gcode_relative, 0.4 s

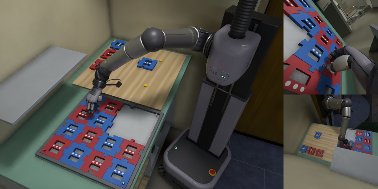R 519 -382 873, 8 1 -100, 98 15 8, 21, tips 16 26 106, 17 61 105, 3 58 105, -8 34 54. Base. Camera 926 250 1655, -55 -47 -69, -65 76 0

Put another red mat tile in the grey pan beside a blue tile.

G91 G1 X-18.0 Y-38.3 Z2.7 A-0.1 B-0.3 C-15.5 S21.8
